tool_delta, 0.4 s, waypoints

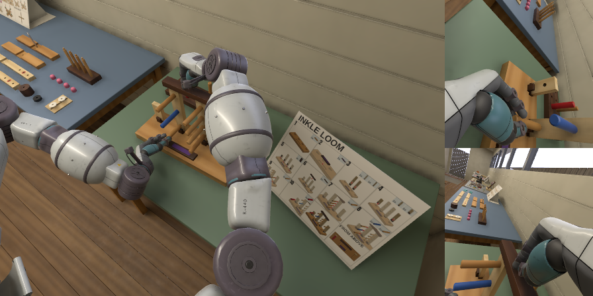R -134 556 660, -30 93 20, -41 -31 86, 0, tips 14 62 148, 26 66 155, 9 56 79. L -246 776 609, 63 17 75, 71 -50 -49, 6, tips 21 -44 153, 33 -69 154, 9 -74 154. Base. Camera 1637, -2 81 59, 100 3 0

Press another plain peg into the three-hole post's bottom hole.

R498497508501500500500t510515494i504471486m500500500 L500497511500500500494t500485495i499504499m499510496 B500500500
